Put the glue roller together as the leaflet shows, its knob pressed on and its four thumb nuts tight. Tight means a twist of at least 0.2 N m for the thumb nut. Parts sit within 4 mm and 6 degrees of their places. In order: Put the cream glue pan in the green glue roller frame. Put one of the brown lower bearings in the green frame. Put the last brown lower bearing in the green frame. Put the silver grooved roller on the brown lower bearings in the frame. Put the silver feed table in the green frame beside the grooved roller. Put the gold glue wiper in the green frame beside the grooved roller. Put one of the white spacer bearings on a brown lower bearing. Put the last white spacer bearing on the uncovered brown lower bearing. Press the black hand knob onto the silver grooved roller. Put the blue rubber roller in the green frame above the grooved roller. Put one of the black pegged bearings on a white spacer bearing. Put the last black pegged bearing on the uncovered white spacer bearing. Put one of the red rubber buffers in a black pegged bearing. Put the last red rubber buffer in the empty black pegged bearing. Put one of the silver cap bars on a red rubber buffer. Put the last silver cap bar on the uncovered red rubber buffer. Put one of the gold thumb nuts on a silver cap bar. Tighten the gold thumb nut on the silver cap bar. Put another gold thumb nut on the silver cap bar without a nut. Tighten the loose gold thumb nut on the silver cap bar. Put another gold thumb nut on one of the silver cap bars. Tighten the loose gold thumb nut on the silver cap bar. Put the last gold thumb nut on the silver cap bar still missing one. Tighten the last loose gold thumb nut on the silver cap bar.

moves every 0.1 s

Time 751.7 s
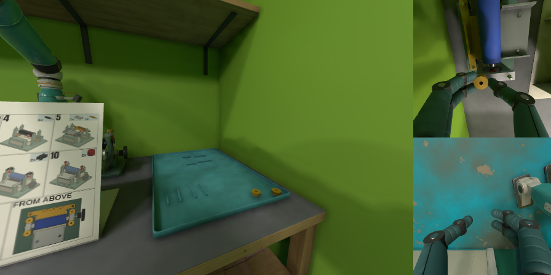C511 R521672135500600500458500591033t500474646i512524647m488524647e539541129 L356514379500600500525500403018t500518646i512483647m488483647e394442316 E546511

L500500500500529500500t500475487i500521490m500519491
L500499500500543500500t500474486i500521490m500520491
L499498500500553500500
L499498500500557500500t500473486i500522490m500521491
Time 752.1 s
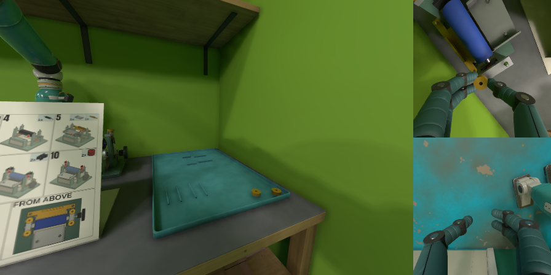C511 R521672134500600500458500591033t500474646i512524647m488524647e539541129 L356515379500600499466499406014t500516644i512485646m488485646e394442316 E546511

L499498501500558500500
L499498501500558500500t500474486
L499498501500558500500
L499499501500558500500
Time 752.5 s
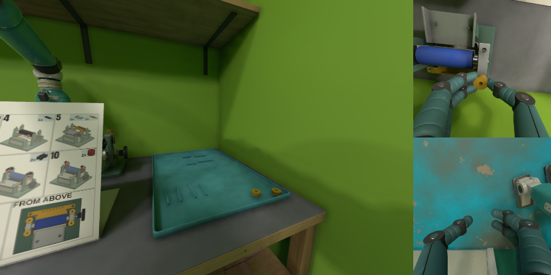C511 R521672134500600500458500591033t500474646i512524647m488524647e539541129 L355515379500600499406500466014t500516644i512485646m488485646e393443317 E546511

L499499501500558500500
L499499501500558500500
L500499501500558500500
L500499501500558500500
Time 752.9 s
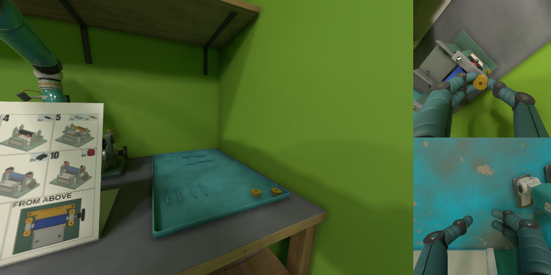C511 R521672134500600500458500591033t500474646i512524647m488524647e539541129 L355515380500600499413500549014t500515644i512485646m488485646e393444317 E546511

L500499501500558500500
L500498500500558500500
L500498500500558500500
L500499500500558500500
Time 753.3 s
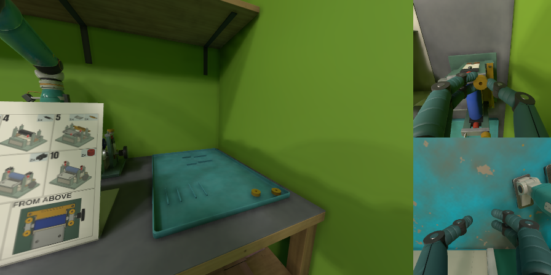C511 R521672134500600500458500591033t500474646i512524647m488524647e539541129 L356515380500600499482501598014t500515644i512485646m488485646e393444317 E546511

L500499500501557500500
L499499500501558500500e496500497
L499499500500558500500
L499499500500558500500
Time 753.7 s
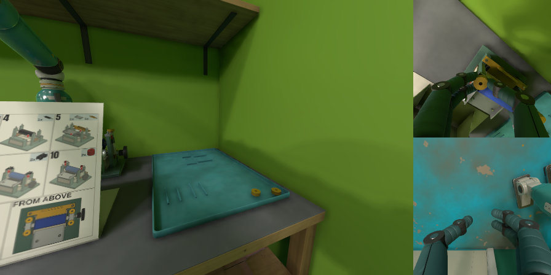C511 R521672135500600500458500591033t500474646i512524647m488524647e539540129 L356515380500600499563500577014t500515644i512485646m488485646e392444316 E546511

L499499499500558500500
L499499499500558500500
L498499500500558500500
L498498500500558499500
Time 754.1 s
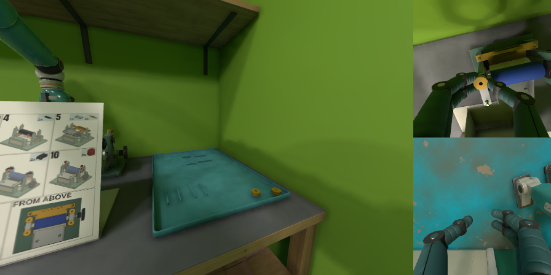C511 R521672135500600500458500591033t500474646i512524647m488524647e539540129 L356515380500600499600500501013t500516644i512485646m488485646e392443316 E546511

L498498499501556499500
L498499499501550500500
L498498499500542500500
L499498500500525500500
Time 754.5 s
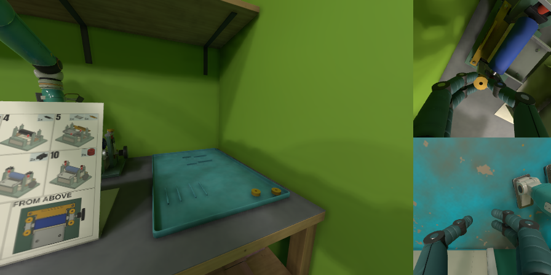C511 R521672135500600500458500591033t500474646i512524647m488524647e539540129 L356515379500600499574499433013t500516644i512485646m488485646e391443315 E546511

hold
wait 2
Lt500486494i500511496m500511496
Lt500499500i500501500m500501500
Lt500501500i500499500m500499500
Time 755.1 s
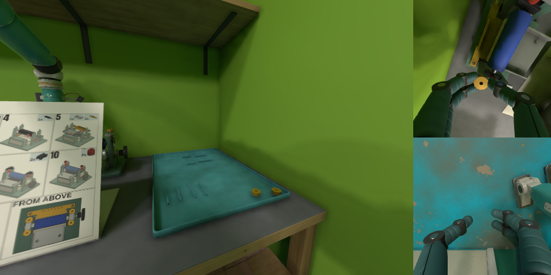C511 R521671135500600500458500591033t500474646i512524647m488524647e539540129 L356515379500600500569500427015t500517645i512485646m488485646e391443315 E546511

Lt500502500i500497500m500497500
Lt500502499i500496499m500496499
Lt500505500i500493500m500493500
Lt500507500m500493500
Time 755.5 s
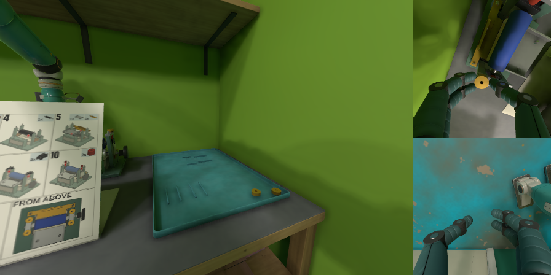C511 R521672135500600500458500591033t500474646i512524647m488524647e539540129 L356514379500600500569500428024t500521645i512480646m488481646e391443315 E546511

Lt500504501
Li500498500
hold
L500501500500493500500i500499500
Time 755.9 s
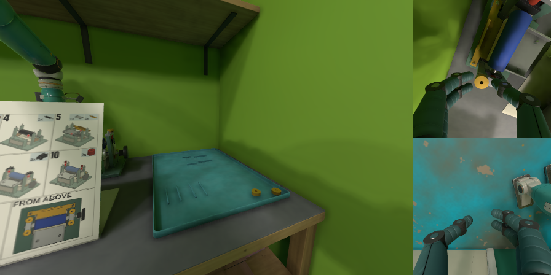C511 R521672135500600500458500591033t500474646i512524647m488524647e539540129 L356514379500600500569500428032t500525646i512476646m488476646e391443315 E546511

L499501500500479500500
L500500501500464500500
L500499501500452500500
L501499501500445500500
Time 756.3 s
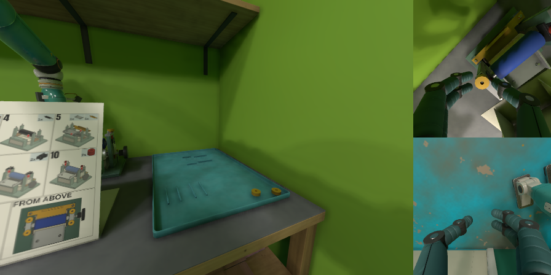C511 R521672135500600500458500591033t500474646i512524647m488524647e539540129 L356514379500600500595500469032t500525646i512476646m488476646e392443315 E546511

L501499501500443500500
L500500501500443500500
L499500501500442501500
L500500501500442500500
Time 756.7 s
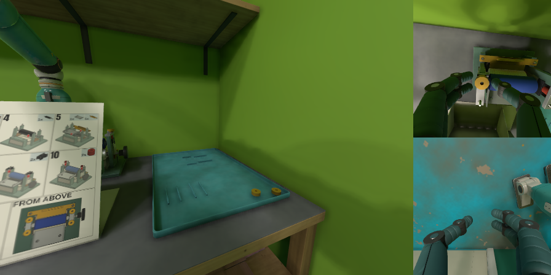C511 R521672135500600500458500591033t500474646i512524647m488524647e539540129 L356514380500600500585500552032t500525646i512476646m488476646e392443316 E546511

L499500500500442500500
L499500501500443500500
L500500501500443500500
L499500500500443500500
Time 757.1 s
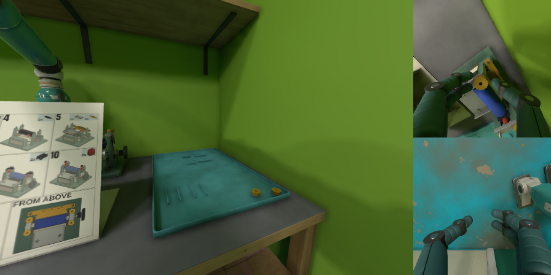C511 R521672135500600500458500591033t500474646i512524647m488524647e539540129 L356514380500600500516500599032t500525646i512476646m488476646e393443317 E546511

L499500499500443500500
L499500499500442500500e497501499
L498500500499443500500
L499500500500443500500
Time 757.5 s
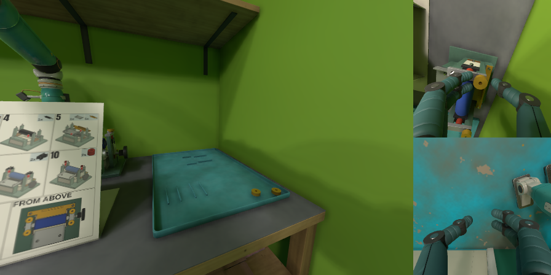C511 R521672135500600500458500591033t500474646i512524647m488524647e539540129 L355514380500600500435500576032t500525646i512476646m488476646e392444317 E546511

L499501499500443501500
L500500499500442500500
L500500499500442500500
L500500499500443500500
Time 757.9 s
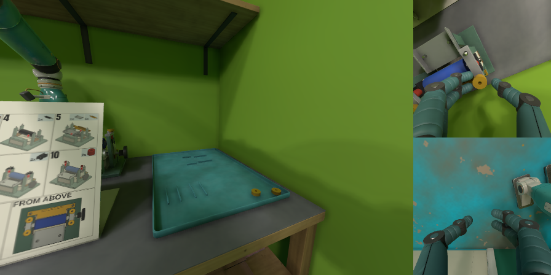C511 R521672135500600500458500591033t500474646i512524647m488524647e539540129 L355514380500600500400500500032t500525646i512476646m488476646e393443317 E546511

L501499499500443500500
L501499499500442500500
L500500499500442500500
L500500499500443500500
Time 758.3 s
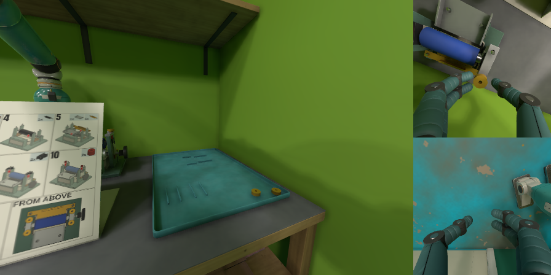C511 R521672135500600500458500591033t500474646i512524647m488524647e539540129 L355514379500600500435500424032t500525646i512476646m488476646e393442317 E546511

L501500500500443500500
L501500500500447500500
L502500500500454500500
L501500501500467500500
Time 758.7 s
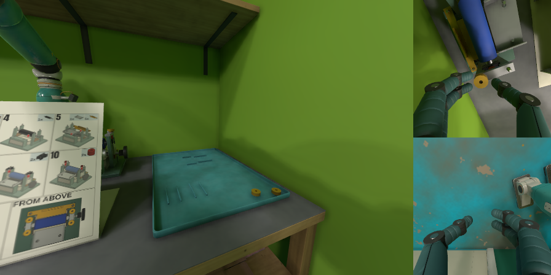C511 R521672135500600500458500591033t500474646i512524647m488524647e539540129 L355514379500600500508500400032t500525646i512476646m488476646e394442317 E546511

L501500501500485500500
hold
hold
L499500499t500495500i500503501m500503501
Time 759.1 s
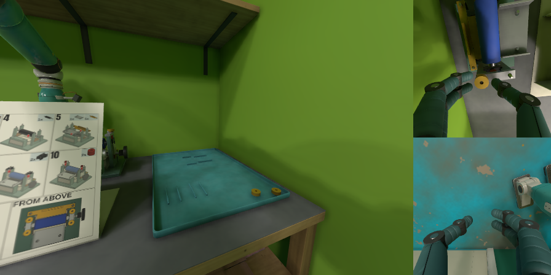C511 R521672135500600500458500591033t500474646i512524647m488524647e539540129 L356514379500600500521500402032t500525646i512476646m488476646e394442317 E546511

L499501498t500488500i500511501m500511501
Li500511500m500511500
L500500500500502500500t500494500i500507500m500506500
L500500500500514500500t500496498i500506498m500503499
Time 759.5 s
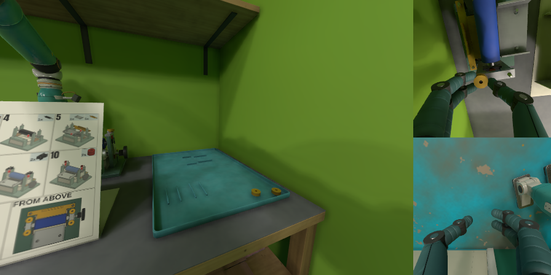C511 R521672135500600500458500591033t500474646i512524647m488524647e539540129 L355514379500600500517500402018t500517647i512481648m488484647e394441317 E546511

L499500500500529500500t500487494i500512495m500508497
L499500500500543500500t500486493i500513494m500509496
L499499500500552500500t500487495m500508497
L499499500500557500500t500487495m500508497
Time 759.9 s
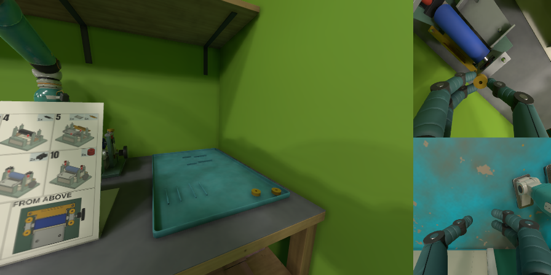C511 R521671134500600500458500591033t500474646i512524647m488524647e539540129 L355514379500600500452500412015t500516645i512482647m488485646e394442316 E546511

L499499500500557500500t500484493i500515495m500510496
L499499501500557500500t500482492i500517494m500513495
L499499501500558500500t500480490i500519493m500515494
L499499501500558500500t500479490
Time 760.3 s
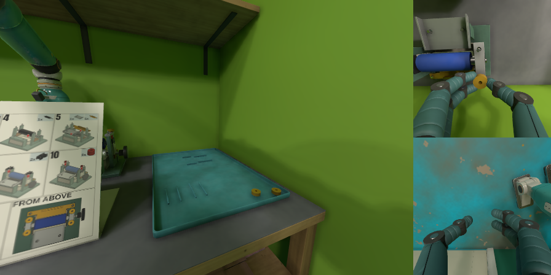C511 R521671134500600500458500591033t500474646i512524647m488524647e539540129 L355514380500600500402500480014t500515645i512482647m488485646e393443317 E546511

L500499500500557500500t500480490
L500499500500557500500
L500499499500557500500
L499499499500557500500e497501497
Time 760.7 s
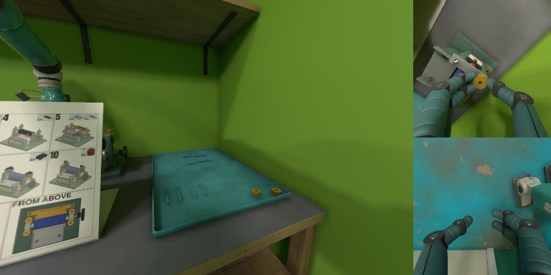C511 R521671134500600500458500591033t500474646i512524647m488524647e539540129 L355515380501600500420501560014t500515645i512483647m488485646e393444317 E546511

L499499499500558501500
L499499499500558501500
L499499498500557500500
L499500499500557500500
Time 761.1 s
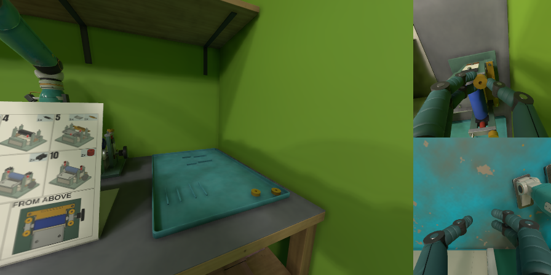C511 R521672134500600500458500591033t500474646i512524647m488524647e538541129 L356515380501600500494500600014t500515645i512483647m488485646e392444316 E546511

L498500499500557500500
L498500498500557500500
L498500498500557501500
L497499498501558500500
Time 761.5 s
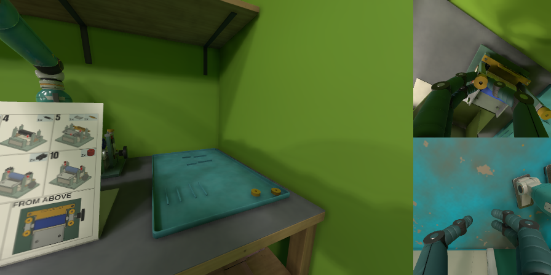C511 R521672134500600500458500591033t500474646i512524647m488524647e538541129 L356515380500600499572500570014t500516645i512483647m488486646e392444316 E546511

L497499498501558500500
L497499499500557500500
L497499499500557500500
L498499499501557500500
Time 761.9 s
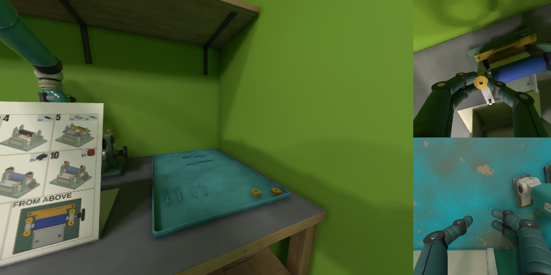C511 R521672134500600500458500591033t500474646i512524647m488524647e538541129 L356515379501600499600499490014t500516645i512484647m488486646e392443316 E546511

L498499499501556500500
L498499499500550500500
L498499500500541500500i500517493m500512495
L498499500500524500500
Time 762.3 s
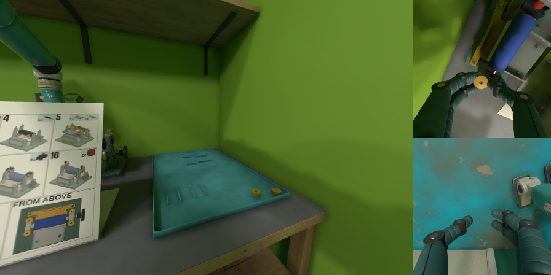C511 R521672134500600500458500591033t500474646i512524647m488524647e539541129 L356515379501600499575499433014t500516645i512484647m488486646e391443315 E546511

hold
L498499500500501501500
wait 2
Lt500484493i500513495m500509496
Lt500494498i500504499m500503499
Lt500501500i500499500m500499500
Lt500502500i500498500m500498500
